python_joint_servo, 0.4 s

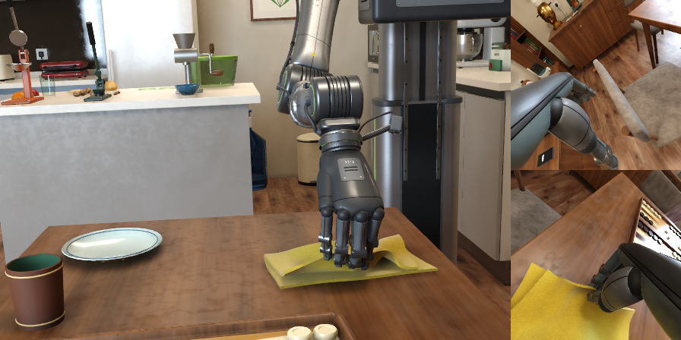R joints 30 17 69 17 -72 0, 722 -340 36, -19 -1 -98, 98 5 -19, 0, tips 17 44 148, 23 61 150, 6 57 149, -15 58 145, -32 60 130. L joints 31 12 96 9 -89 10, 728 266 197, 0 0 -100, -100 0 0, 114, tips 18 13 147, 25 -124 148, 5 -124 149, -15 -125 145, -33 -123 122. Torso joints 825. Camera 1608 -524 368, -98 4 -21, 5 100 -4
right.servo_j([0.521, 0.292, 1.207, 0.297, -1.264, -0.005])
right.gripper.move(0.000)
right.move_thumb(0.017, 0.044, 0.148)
right.move_index(0.023, 0.061, 0.150)
right.move_middle(0.006, 0.057, 0.149)
right.move_ring(-0.015, 0.058, 0.145)
right.move_little(-0.032, 0.060, 0.130)
left.servo_j([0.546, 0.217, 1.672, 0.155, -1.549, 0.171])
left.gripper.move(0.114)
left.move_thumb(0.018, 0.013, 0.147)
left.move_index(0.025, -0.124, 0.148)
left.move_middle(0.005, -0.124, 0.149)
left.move_ring(-0.015, -0.125, 0.145)
left.move_little(-0.033, -0.123, 0.122)
torso.move(0.825)

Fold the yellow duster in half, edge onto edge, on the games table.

right.servo_j([0.520, 0.292, 1.207, 0.296, -1.262, -0.005])
right.gripper.move(0.041)
right.move_thumb(0.018, 0.022, 0.148)
right.move_index(0.025, 0.088, 0.149)
right.move_middle(0.005, 0.089, 0.149)
right.move_ring(-0.016, 0.093, 0.146)
right.move_little(-0.034, 0.088, 0.131)
